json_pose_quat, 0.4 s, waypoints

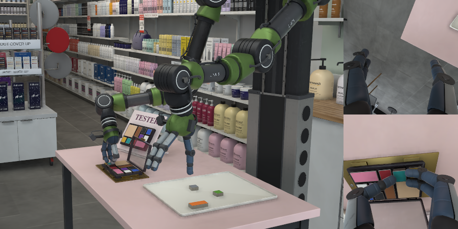R 481 -378 888, 0 0 -100, -30 -95 0, 17, tips 0 -17 129, 12 17 131, -12 17 131. L 736 219 1065, 30 0 -95, -95 0 -30, 126, tips 0 75 145, 12 -74 147, -12 -74 147. Base. Camera 1583 1071 1439, -69 -70 -19, -71 70 1
{"right": {"position": [0.481, -0.378, 0.888], "rotation": [0.001, -0.988, 0.153, -0.001], "gripper": 0.017, "thumb": [0.000, -0.017, 0.129], "index": [0.012, 0.017, 0.131], "middle": [-0.012, 0.017, 0.131]}, "left": {"position": [0.736, 0.219, 1.065], "rotation": [0.108, -0.699, 0.699, -0.106], "gripper": 0.126, "thumb": [0.000, 0.075, 0.145], "index": [0.012, -0.074, 0.147], "middle": [-0.012, -0.074, 0.147]}, "base": [0.000, 0.000, 0.000]}

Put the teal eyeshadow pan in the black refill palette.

{"right": {"position": [0.481, -0.378, 0.884], "rotation": [0.001, -0.988, 0.157, -0.001], "gripper": 0.002, "thumb": [0.000, -0.011, 0.126], "index": [0.012, 0.013, 0.129], "middle": [-0.012, 0.013, 0.129]}}
